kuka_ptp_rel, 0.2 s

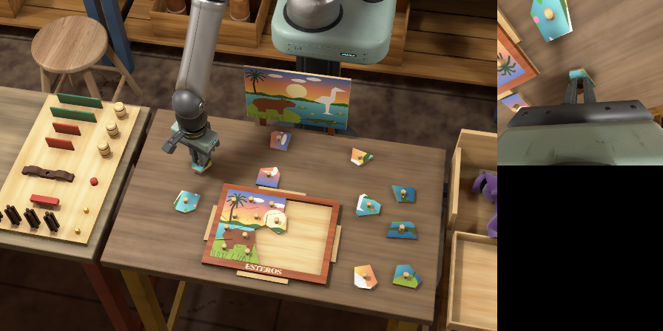R joints 30 44 9 102 -11 35 6, 524 -205 36, 0 0 -100, -34 -94 0, 11. Torso joints 588. Base. Camera 1502 222 1480, -55 -17 -81, -22 97 -5

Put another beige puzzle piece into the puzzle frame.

PTP_REL {A1 0.19, A2 -2.08, A3 0.60, A4 -0.03, A5 0.23, A6 2.13, A7 -0.95}
GRIP(8.2)
